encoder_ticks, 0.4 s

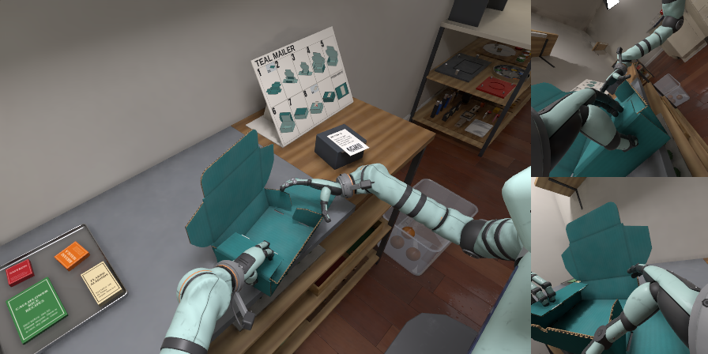R joints 22 31 -7 98 107 -55 23, 520 -139 924, -4 92 -40, 96 14 23, 81, tips 19 -32 88, 18 110 90, 3 111 91. L joints 50 53 -47 108 107 -46 -21, 467 56 918, 9 -38 -92, -21 90 -39, 47, tips 12 -11 105, 17 -69 106, 3 -71 105. Torso joints 234. Base. Camera 170 332 1575, 52 -51 -68, -70 -72 0
2299,2404,1974,3162,3264,1418,2310,81,19,-32,88,18,110,90,3,111,91,2621,2656,1510,3279,3261,1523,1811,47,12,-11,105,17,-69,106,3,-71,105,234,0,0,2048

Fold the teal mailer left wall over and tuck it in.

2300,2397,1976,3148,3272,1416,2291,81,7,-31,89,18,110,90,3,111,91,2623,2654,1509,3276,3263,1521,1810,46,13,-11,105,17,-68,106,3,-70,105,234,0,0,2048
